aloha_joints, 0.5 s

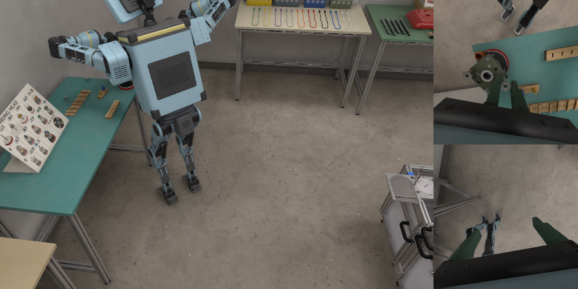R joints -11 117 19 135 98 -64 54, 330 -332 993, 0 1 -100, 0 -100 -1, 110. L joints 117 42 -104 129 -91 79 113, 355 152 971, 0 0 -100, -44 90 0, 21. Torso joints 467. Base. Camera -1572 639 2107, 61 -38 -70, -55 -84 -2
[2.033, 0.730, -1.820, 2.252, -1.588, 1.383, 1.970, 0.19, -0.198, 2.043, 0.329, 2.357, 1.717, -1.112, 0.950, 1.00, 0.467, 0.000, 0.000, 0.000]

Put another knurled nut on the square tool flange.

[2.021, 0.725, -1.826, 2.241, -1.602, 1.376, 1.966, 0.00, -0.198, 2.044, 0.329, 2.357, 1.717, -1.112, 0.950, 1.00, 0.467, 0.000, 0.000, 0.000]
